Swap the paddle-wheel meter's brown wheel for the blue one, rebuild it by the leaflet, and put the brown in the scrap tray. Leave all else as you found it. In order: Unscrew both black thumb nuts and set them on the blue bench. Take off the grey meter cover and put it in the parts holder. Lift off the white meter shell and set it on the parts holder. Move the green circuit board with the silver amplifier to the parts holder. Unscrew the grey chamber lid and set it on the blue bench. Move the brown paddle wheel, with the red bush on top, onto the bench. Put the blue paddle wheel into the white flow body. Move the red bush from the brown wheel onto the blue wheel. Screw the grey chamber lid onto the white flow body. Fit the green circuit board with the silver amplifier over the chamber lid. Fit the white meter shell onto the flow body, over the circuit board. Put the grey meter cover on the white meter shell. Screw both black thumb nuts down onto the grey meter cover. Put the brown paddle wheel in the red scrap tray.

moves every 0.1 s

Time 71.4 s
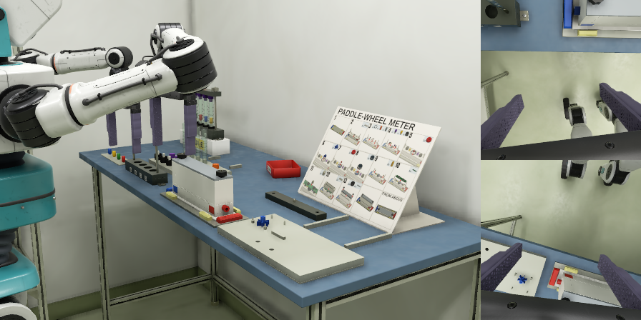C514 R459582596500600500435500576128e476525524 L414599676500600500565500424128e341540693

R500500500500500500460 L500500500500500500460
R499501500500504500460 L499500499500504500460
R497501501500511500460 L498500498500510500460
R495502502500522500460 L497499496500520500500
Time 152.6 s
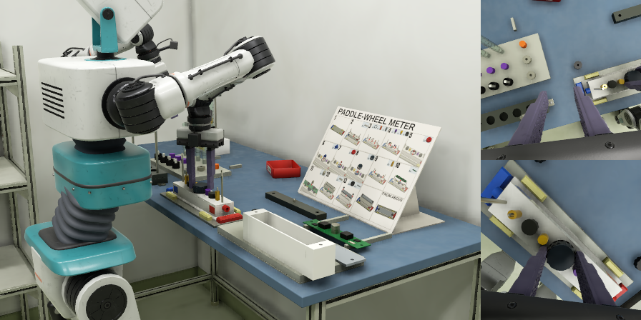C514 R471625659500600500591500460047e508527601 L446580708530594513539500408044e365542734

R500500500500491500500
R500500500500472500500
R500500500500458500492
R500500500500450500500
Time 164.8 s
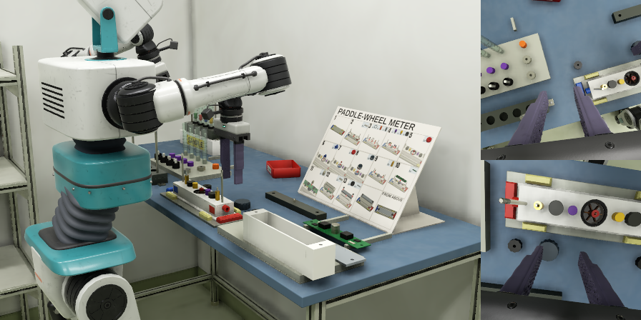C514 R491618659500600500449500586060e517535590 L447580708530594513539500408044e365542734

R452494502
R457503499
R467509498
R481517499
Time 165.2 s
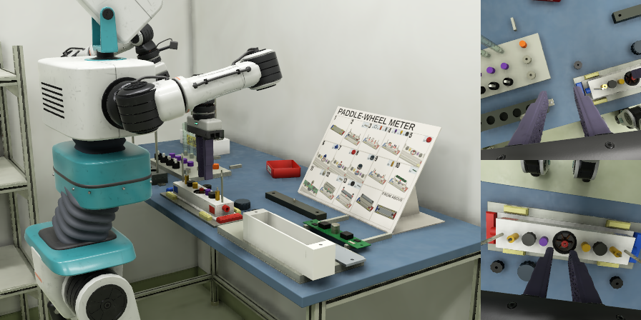C514 R473618659501600500449501586026e512534598 L446580708530594513539500408044e365542734

R493523499
R499520500
R500514500e501504500
R500507500
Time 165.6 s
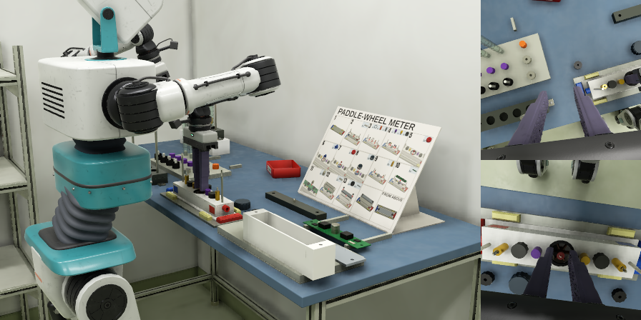C514 R471626659500600500449500586026e512538600 L447580708530594513539500408044e365542734

R500502500
hold
R500500500501500500483
R500500500
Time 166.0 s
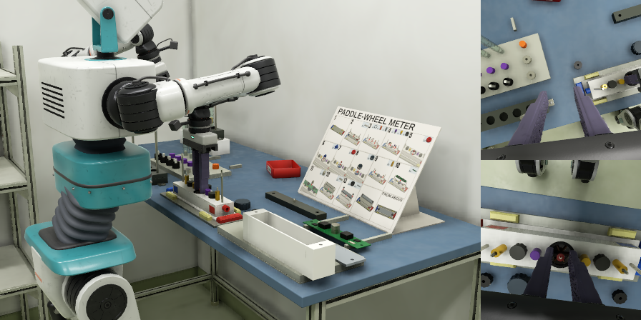C514 R471627659500600500449500586026e512538599 L446580708530594513539500408044e365542734

hold
hold
R500501500
hold
hold
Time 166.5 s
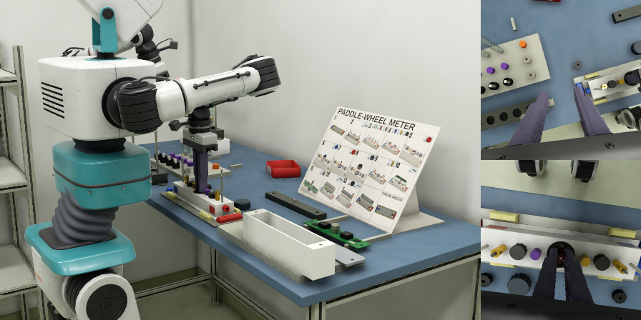C514 R471627659500600501449500586013e512538599 L446580708530594513539500408044e365542734

R500501500499500500496
hold
hold
R500494500
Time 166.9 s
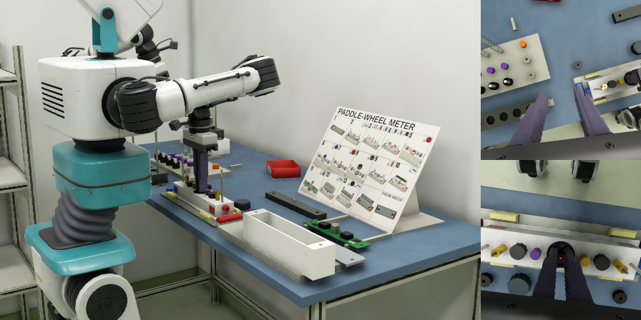C514 R471627659500600500449500586013e512538600 L446580708530594513539500408044e365542734

R500487500
R500481500
R501478500
R505479503
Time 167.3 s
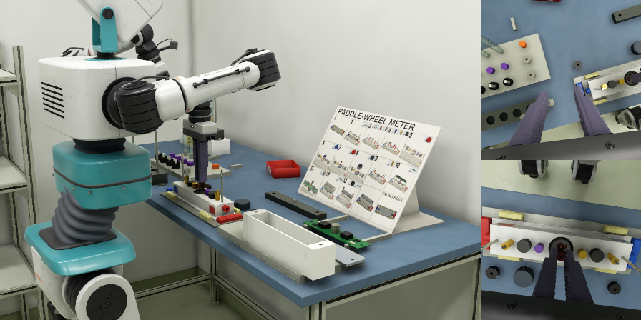C514 R472618659500600500449500586013e512534598 L446580708530594513539500408044e365542734

R511484507
R521493513
R531501520
R534509522
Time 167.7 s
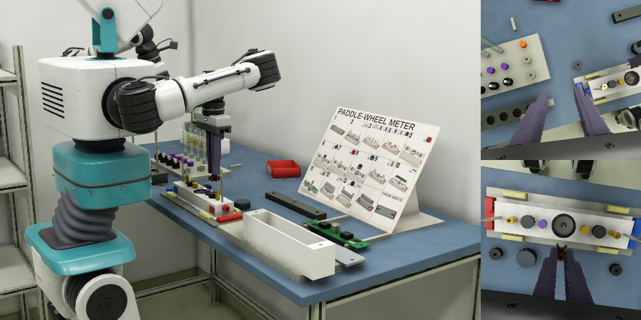C514 R482616666499600499449500586012e512534598 L446580708530594513539500408044e365542734

R532515520
R523525514
R513532508
R505530503
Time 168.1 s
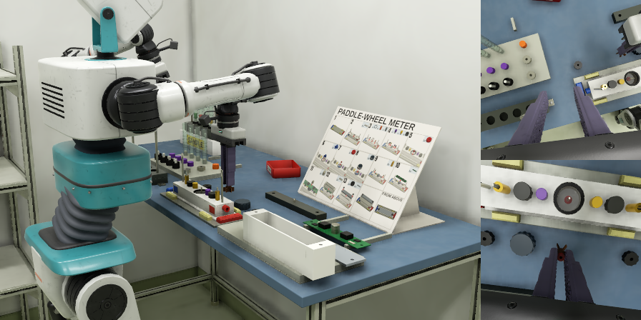C514 R491627671500600499449501586012e511542601 L447580708530594513539500408044e365542734

R502523501
R501516501
R500511500
R500507500
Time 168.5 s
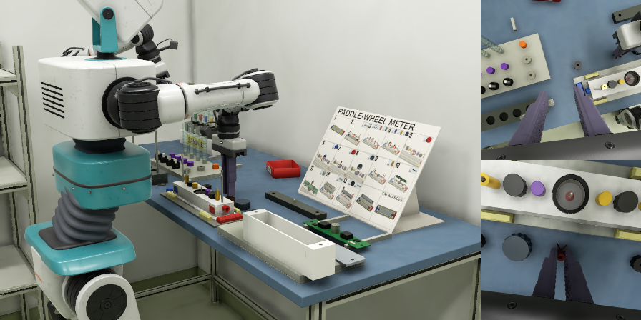C514 R491634671500600500449500586013e511546602 L446580708530594513539500408044e365542734

hold
R500501500
hold
R500501500500500500518
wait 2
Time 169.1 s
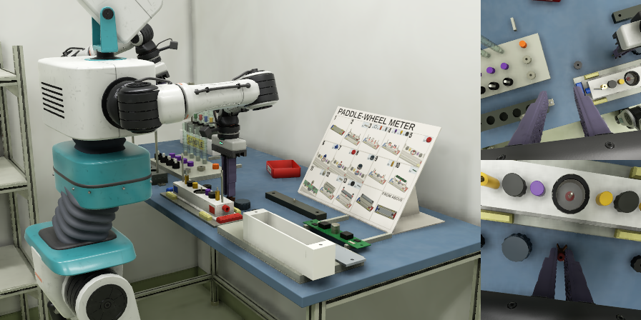C514 R491634671500600500449500586012e511547602 L446580708530594513539500408044e365542734

hold
hold
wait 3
R500498500
R500493500e500493499
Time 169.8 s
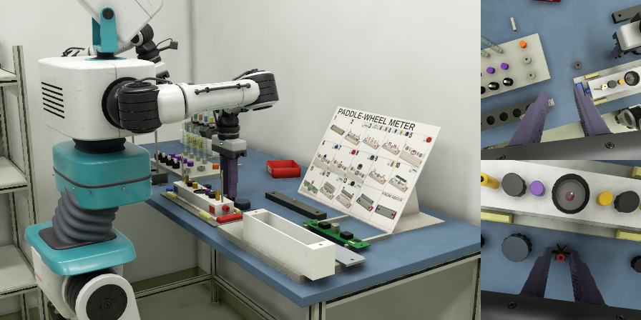C514 R491634671500600500449500586030e511547602 L446580708530594513539500408044e365542734

R500486499e501489497
R502478495e503486494
R506473489
R513478477
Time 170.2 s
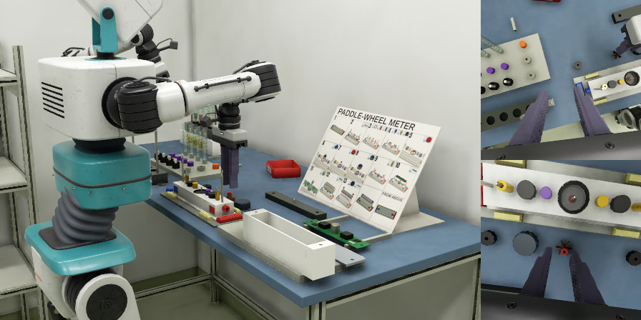C514 R493625669500600500449500586030e513540599 L446580708530594513539500408044e365542734

R518487466
R522493460
R524496457
R524496456
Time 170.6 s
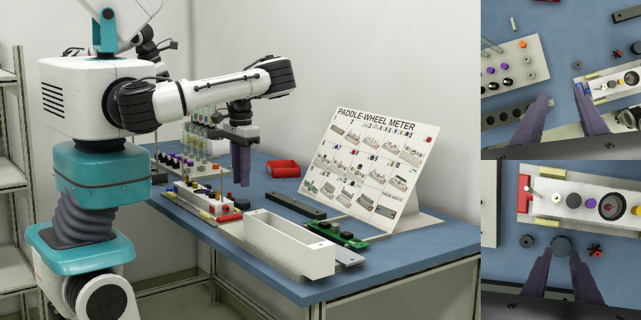C514 R502621652500600500449500586030e521537581 L446580708530594513539500408044e365542734

R523497456
R520498455e507495454
R517499454e504496453
R513500453e501499452
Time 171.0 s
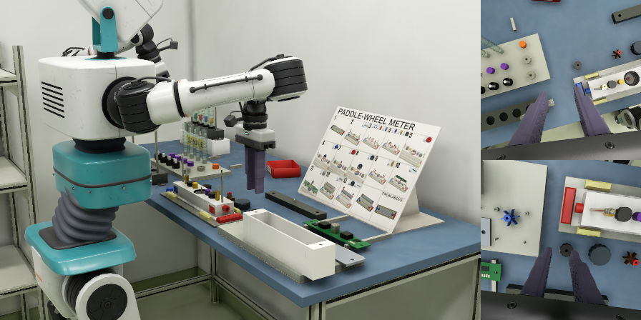C514 R511620632500600501449500586030e524536559 L446580708530594513539500408044e365541734

R510502452e498502451
R506503454e495503454
R503503459
R502502470
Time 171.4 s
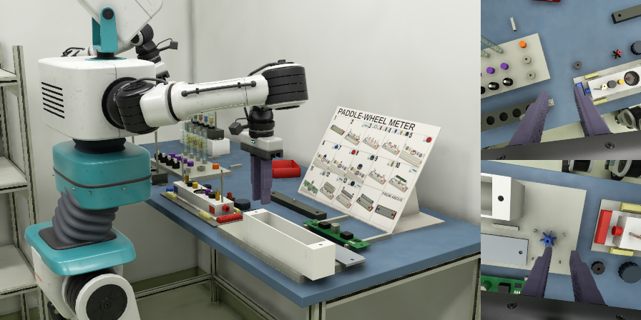C514 R513621612500600501449500586030e521537538 L446580708530594513539500408044e365542734

R501502481
R500502491
R500500497
hold
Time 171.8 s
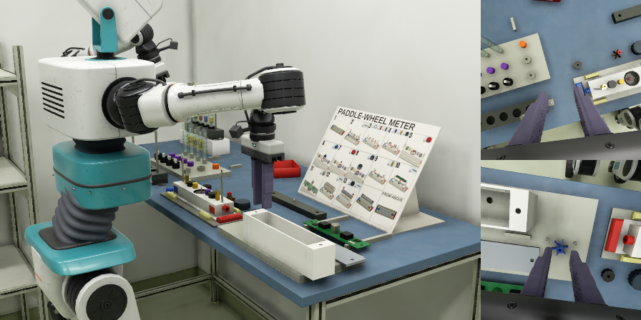C514 R514621606500600500449500586030e520538533 L446580708530594513539500408044e365542734

hold
R501505500
R501510500
R501513500
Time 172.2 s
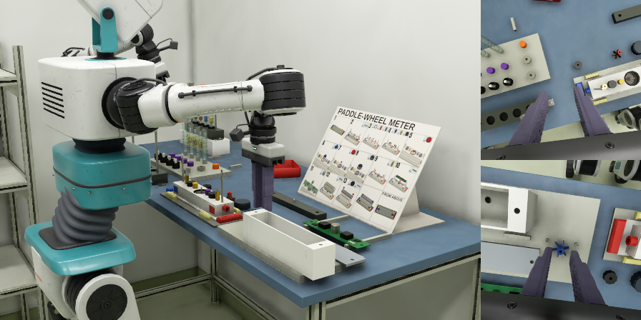C514 R514624606500600500449500586030e520539533 L446580708530594513539500408044e365542734

R501514500
R501513500
R500510500500500500478
R500506500
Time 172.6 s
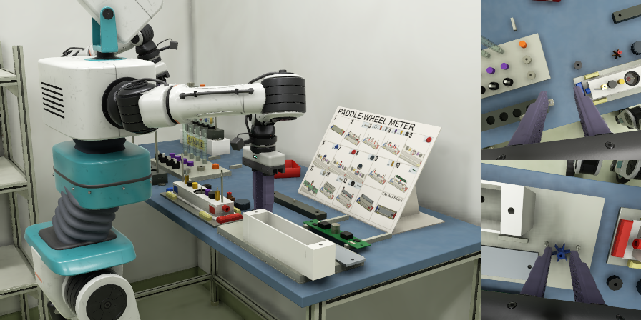C514 R514629606500600499449500586030e521541534 L446580708530594513539500408044e365542734

hold
hold
hold
hold
R500500500501500500496
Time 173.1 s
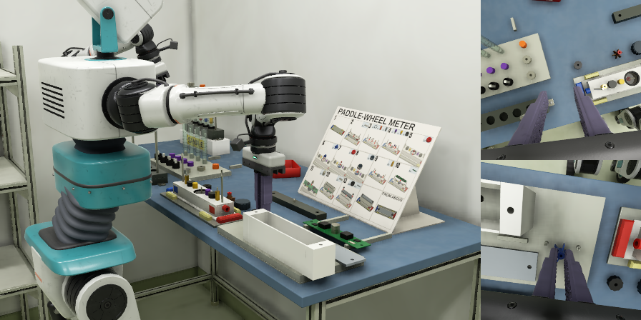C514 R514629606500600500449500586012e521541534 L446580708530594513539500408044e365542734

hold
hold
R500493500
R499484501
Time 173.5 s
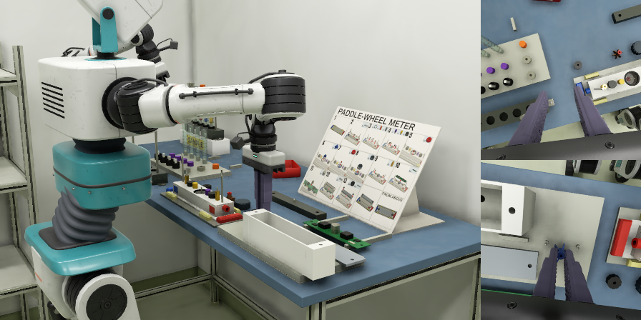C514 R514627606500600501449500586012e521541534 L447580708530594513539500408044e365542734

R497476507
R493472515e502485515
R487478528e505483531
R482487540
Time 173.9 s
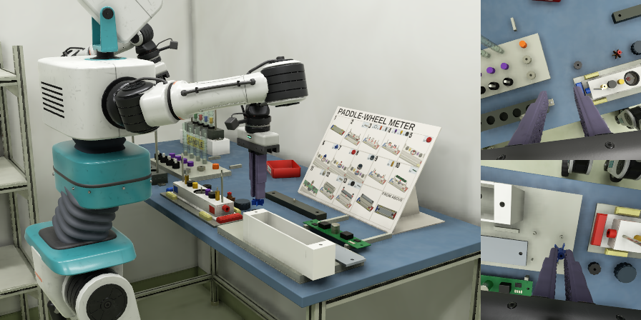C514 R510617616500600500449500586012e522535540 L446580708530594513539500408044e365541734

R478493545
R476494547
R473495545
R470496543e494494549
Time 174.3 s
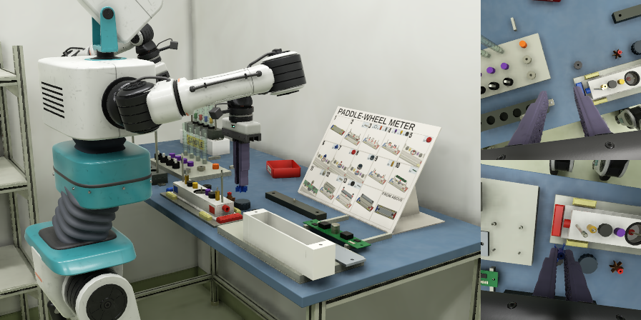C514 R499615636500600500449500586012e523533564 L446580708530594513539500408044e365542734

R466497539e490494548
R463498536e488497545
R459500533e485498544
R458501530
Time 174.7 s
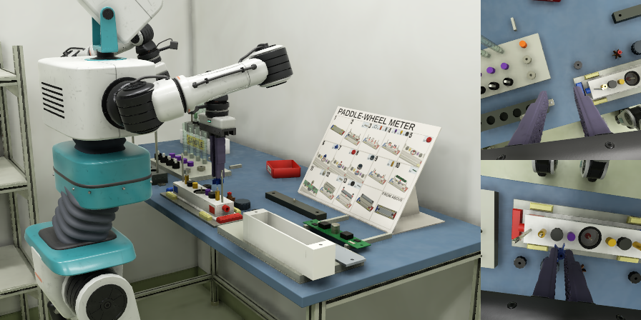C514 R482614652500600500449500586012e518531585 L447580708530594513539500408044e365542734

R464502524
R473504518
R484508511
R493510505
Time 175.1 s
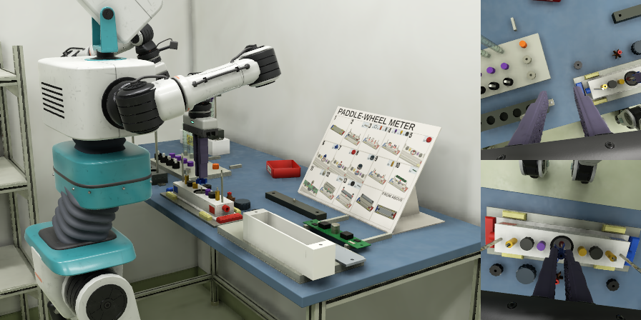C514 R471617659500600500449500586012e512532597 L446580708530594513539500408044e365542734

R499507501
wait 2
R500500500
hold
R500502500
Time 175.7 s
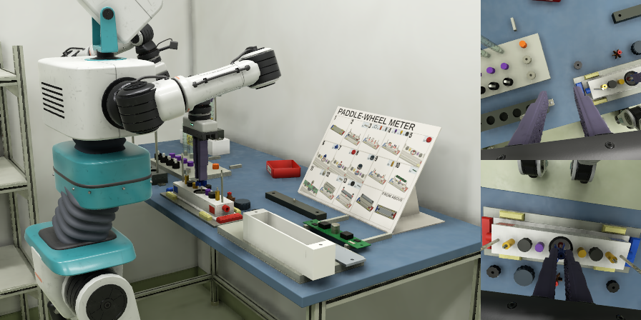C514 R471618659500600500449500586012e512533598 L446580708530594513539500408044e365542734

R500504500
R500506500
R501506500
R501505500
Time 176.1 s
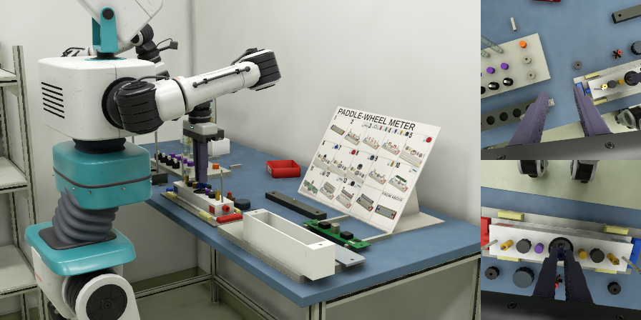C514 R471620659500600500449500586012e512534598 L446580708530594513539500408044e365542734

R500505500
R500505500
R500505500
R500505500
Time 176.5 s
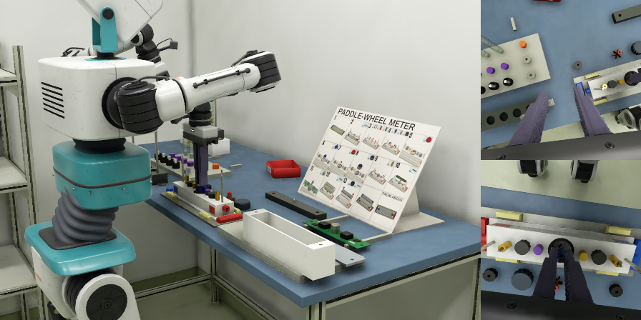C514 R472622659500600500449500586012e512535598 L446580708530594513539500408044e365542734

R500506500
R500506500
R500505500
R500505500
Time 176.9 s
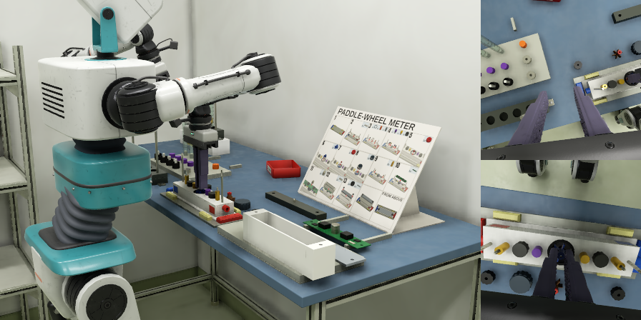C514 R472625659500600500449500586012e512537599 L446580708530594513539500408044e365542734

R500505500
R500505500
R500505500
hold
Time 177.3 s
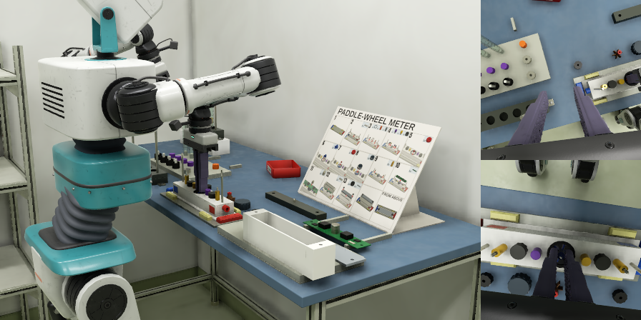C514 R471627659500600500449500586012e512538599 L446580708530594513539500408044e365542734

hold
R500500500499500500516
hold
hold
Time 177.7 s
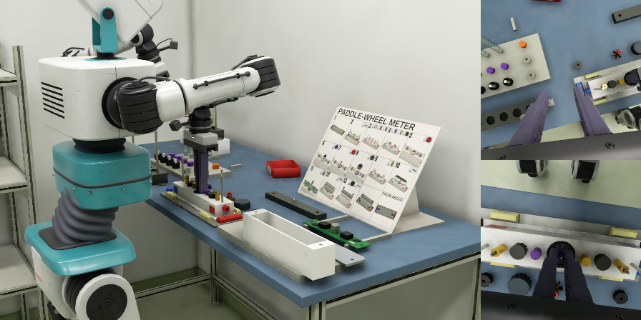C514 R472627659500600500449500586012e512538600 L446580708530594513539500408044e365542734

hold
hold
hold
hold
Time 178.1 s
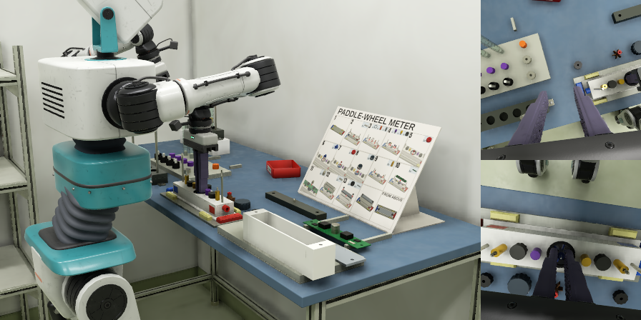C514 R471627659500600500449500586012e512538600 L446580708530594513539500408044e365542734

hold
hold
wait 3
R500499500
R500493500
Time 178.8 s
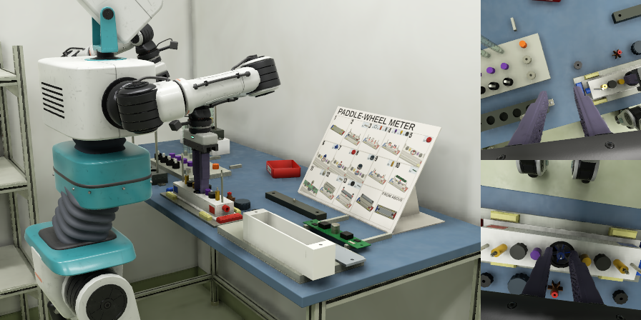C514 R471627659500600499449500586028e512538600 L446580708530594513539500408044e365542734

R501486500
R503482502
R508483506
R518493512
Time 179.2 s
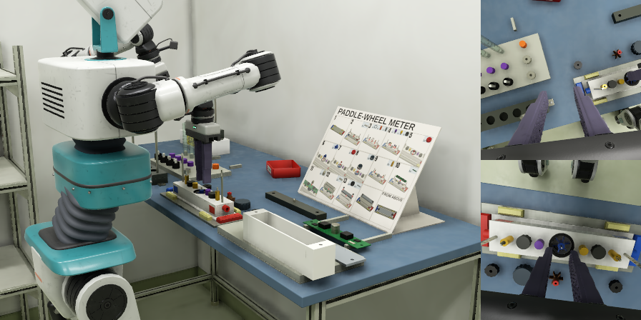C514 R474620661500600500449500586028e512535598 L446580708530594513539500408044e365542734

R528504518e500503501
R533511521
R533511521
R526509516
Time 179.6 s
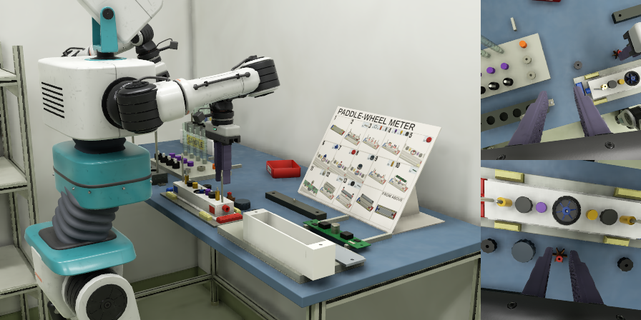C514 R488624669500600499449501586028e511539600 L446580708530594513539500408044e365542734

R517506510
R508503505
hold
hold
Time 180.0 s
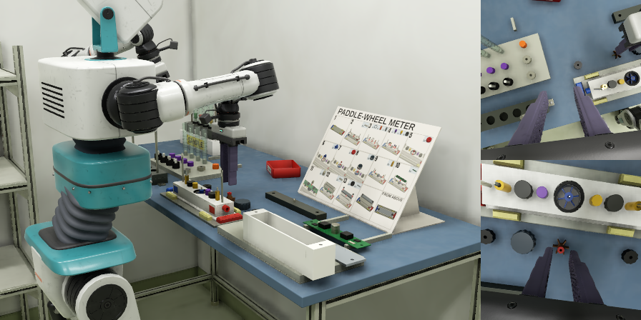C514 R491625671500600499449500586028e511540601 L446580708530594513539500408044e365542734

hold
R500504500501500500500
R500509500
R500513500
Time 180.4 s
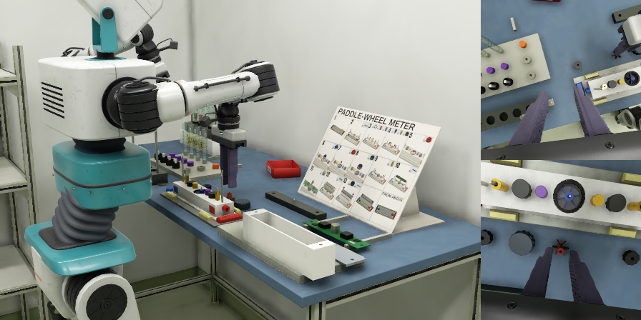C514 R491628671500600500449500586028e511541601 L446580708530594513539500408044e365542734

R501515500
R500513500
R500510500
R500505500
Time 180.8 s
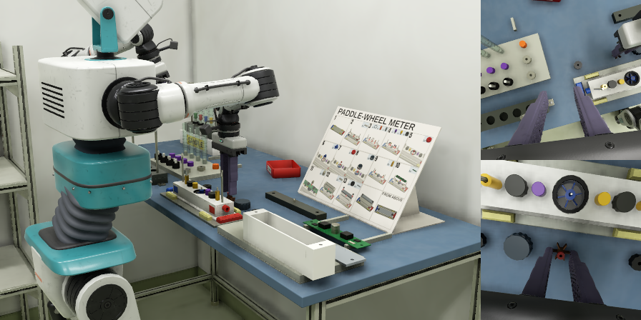C514 R491633671500600500449500586028e511545602 L446580708530594513539500408044e365542734

hold
hold
R500500500500500500481
R500501500
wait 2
